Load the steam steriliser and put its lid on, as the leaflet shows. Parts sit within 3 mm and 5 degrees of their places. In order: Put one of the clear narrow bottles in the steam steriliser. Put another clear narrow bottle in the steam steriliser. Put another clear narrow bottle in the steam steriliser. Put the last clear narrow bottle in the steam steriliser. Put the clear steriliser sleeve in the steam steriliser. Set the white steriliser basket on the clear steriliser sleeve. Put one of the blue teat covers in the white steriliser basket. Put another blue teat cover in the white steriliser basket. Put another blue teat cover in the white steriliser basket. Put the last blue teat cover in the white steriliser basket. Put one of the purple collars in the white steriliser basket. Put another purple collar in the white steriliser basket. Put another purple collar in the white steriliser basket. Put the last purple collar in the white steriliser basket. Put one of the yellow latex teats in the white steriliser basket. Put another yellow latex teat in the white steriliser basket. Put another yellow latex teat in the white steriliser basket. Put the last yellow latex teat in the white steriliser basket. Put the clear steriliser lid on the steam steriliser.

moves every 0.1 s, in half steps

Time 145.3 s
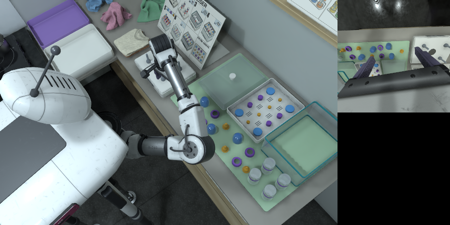C560 R468747422500600499429500571110e494717340

hold
B504497494
B514490480
B527482462
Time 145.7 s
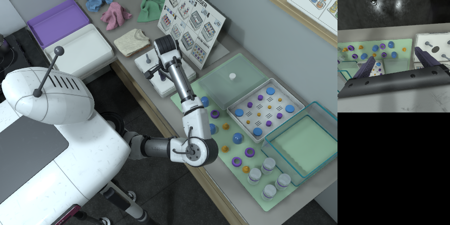C560 R476747419500600499432500573110e497717338

B536475449
B538473446
B533477453
B522485467
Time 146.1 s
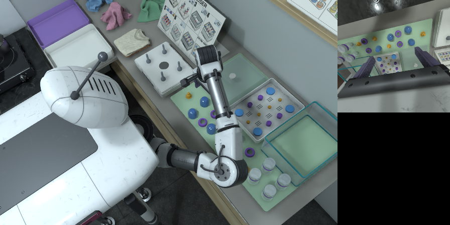C560 R508747405499600500443500582110e516717321

B509494486
hold
hold
hold
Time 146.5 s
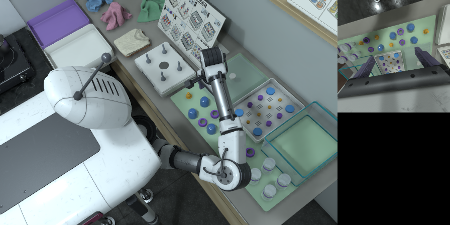C560 R509747404499600500444500583110e518717319

hold
hold
hold
R500498500
R500490500e500490500
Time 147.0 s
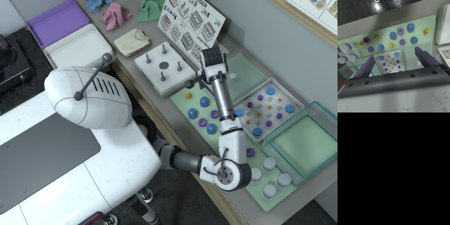C560 R509747403499600500444500583110e518717319

R500476500e500476500
R500462500e500462500
R500452500e499456502
R500452500e499456502
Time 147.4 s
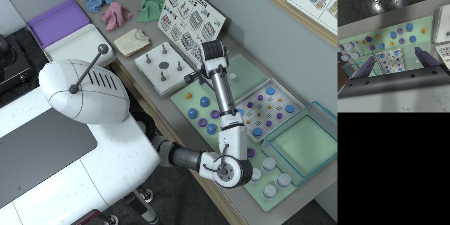C560 R509738403500600500444500583110e518709319

R500454500e499458502
R500460500e500460500
R500460500e500460500
R500460500e500460500
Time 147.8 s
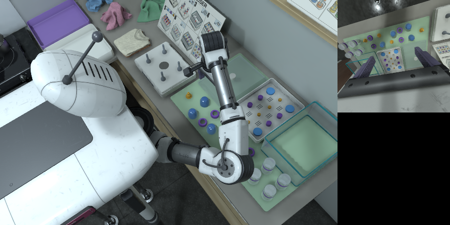C560 R509729403499600500444500583110e518701319

R500460500e500460500
R500462500e500460500
R500464500e501462498
R500474500e502466496
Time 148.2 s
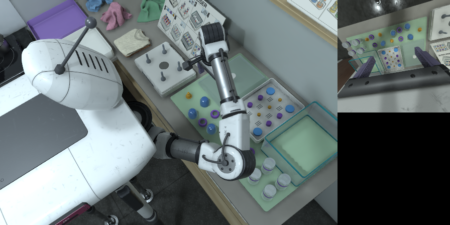C560 R509721403499600500444500583110e518692319

R500488500
hold
hold
hold
hold
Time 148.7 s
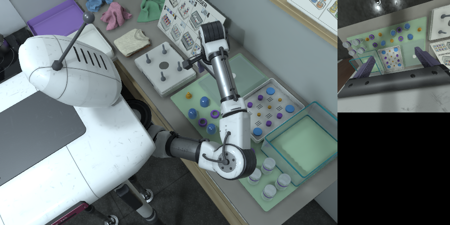C560 R509720403499600500444500583110e518690319

R510506483500500500460
R524516462500500500460e476504456
R538536440500504500460e461510432
R546552427e449516420
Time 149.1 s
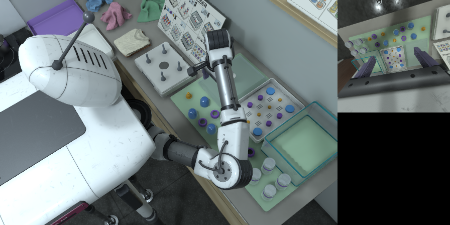C560 R514724396499600500445500584099e514691310

R551562422500506500460e442522419
R551564422500506500474e445530427
R549566421500506500500e442522434
R549568421499506497500e443522441
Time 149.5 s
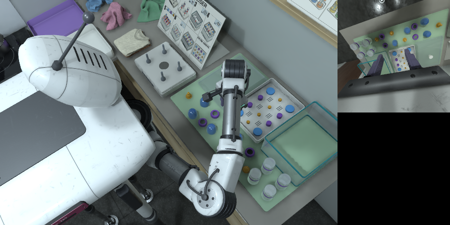C560 R524738380499600500448499586058e502697294

R549568421499506497500e452536450
R548568423500506500500e461552456
R548570423500506500500e462548463
R547572425498506499500
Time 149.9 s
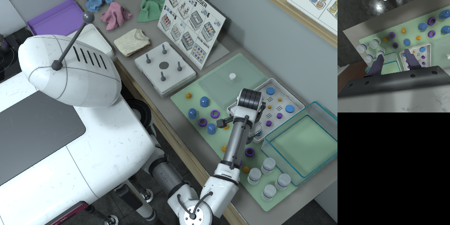C560 R535753363499600500452499588058e492706284

R546574427499506497500
R546574428501506498500
R545574430500506500500e473540481
R540574437498506499500e478536486
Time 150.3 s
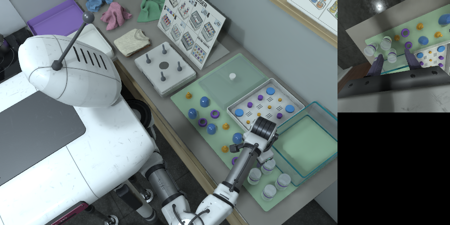C560 R544769348499600501456499590058e486717279

R530566452e486530492
R520556470
R511538485
R504522495
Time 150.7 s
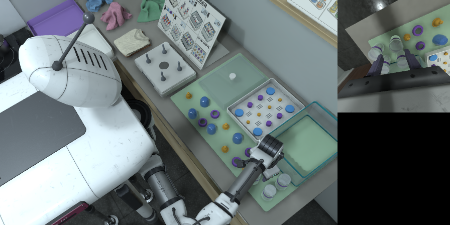C560 R549782340499600500458500591058e484723278

R500510500
hold
hold
hold
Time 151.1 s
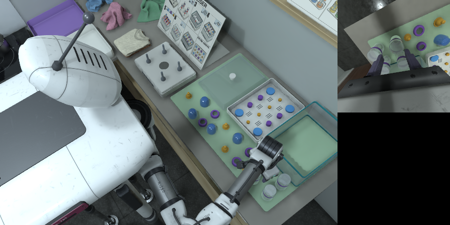C560 R549783340500600500458500591058e484724278

R490514507
R482532511
R485552509
R494562504e499528502
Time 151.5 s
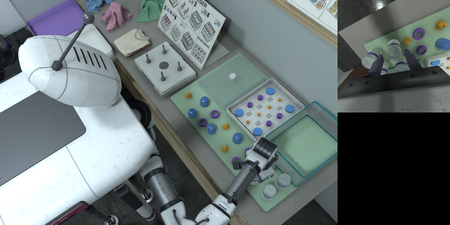C560 R546791342500600500458500591058e483727278

R499556502e501524503
R500538500e501518503
R500520500e498508499
Re498502499
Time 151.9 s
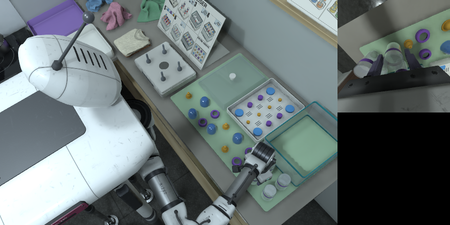C560 R546798342500600500458500591058e483731278

hold
R500500500
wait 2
R500500500500500500460
R500500500500500500460
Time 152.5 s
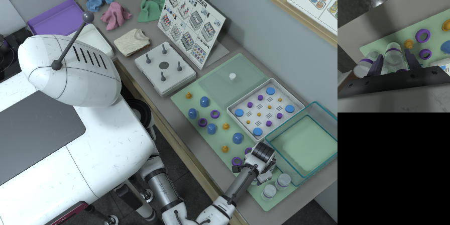C560 R546798342500600500458500591058e483731278

R500500500500500500460
R500500500500500500460
R500500500500500500460
R500500500500500500490
R500500500500500500490
R500500500500500500490
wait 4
R500476500
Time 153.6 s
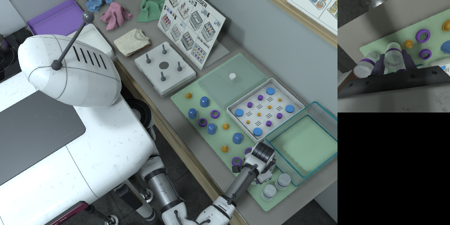C560 R546798342500600500458500591045e483731278

R498452505
R484436530
R469434558e521468507
R459444580e536466516
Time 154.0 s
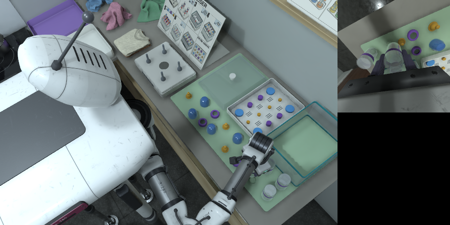C560 R543786348500600500458500591045e485726279

R452456592
R449466598
R448472600502500501500
R448476601e566484548
